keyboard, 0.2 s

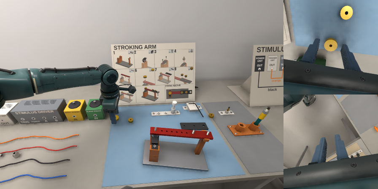R 379 222 101, 0 100 -1, 36 1 93, 20. L -119 427 402, 1 100 1, -1 1 -100, 50. Base. Head -6 37. Camera 1302, 0 60 80, 100 0 0

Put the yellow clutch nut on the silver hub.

L> f3
